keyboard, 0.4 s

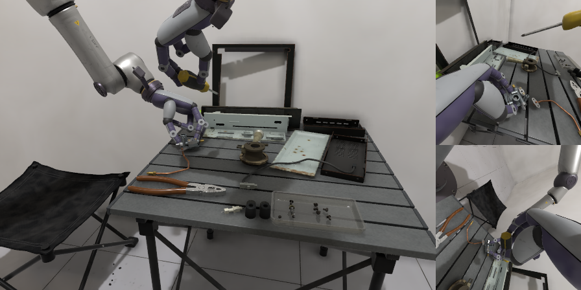R -53 111 570, 14 88 46, -96 1 27, 22, tips 15 32 136, 24 73 137, 6 68 138, -11 28 70. L -82 297 710, 19 78 -60, -95 0 -31, 30, tips 17 -29 136, 25 -74 137, 6 -79 138, -11 -28 70. Camera 320, 0 40 91, 100 1 0

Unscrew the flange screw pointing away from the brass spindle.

R> d1 r3 k1 e12 j1 x13 thumb 1 -5 1 index 0 1 0 middle 0 2 1 ring 0 1 3 L> x15
